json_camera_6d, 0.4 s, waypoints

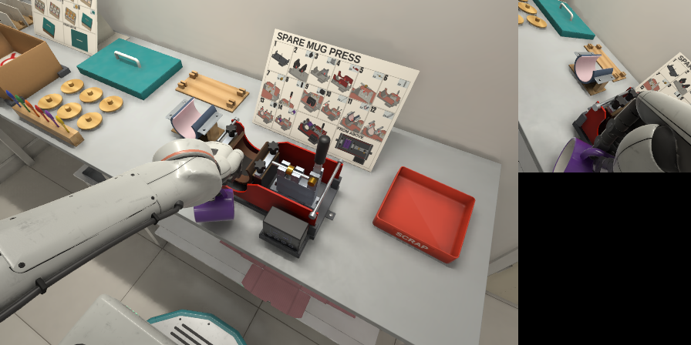R -115 46 705, 0 59 81, 6 -80 59, 0, tips 21 58 176, 34 71 178, 9 71 177, -15 61 79, -31 60 72. Base. Camera 730, -2 -58 -81
{"arm": {"position": [-0.115, 0.046, 0.705], "rotation": [-0.998, -0.052, 0.037, 0.064, -0.804, 0.591], "gripper": 0.000, "thumb": [0.021, 0.058, 0.176], "index": [0.034, 0.071, 0.178], "middle": [0.009, 0.071, 0.177], "ring": [-0.015, 0.061, 0.079], "little": [-0.031, 0.060, 0.072]}, "base": [0.000, 0.000, 0.000]}

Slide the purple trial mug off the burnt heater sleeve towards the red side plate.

{"arm": {"position": [-0.111, 0.044, 0.715], "rotation": [-0.933, -0.283, 0.221, 0.359, -0.759, 0.543], "gripper": 0.000, "thumb": [0.023, 0.075, 0.170], "index": [0.031, 0.063, 0.175], "middle": [0.008, 0.064, 0.174], "ring": [-0.015, 0.061, 0.079], "little": [-0.031, 0.060, 0.072]}, "base": [0.000, 0.000, 0.000]}
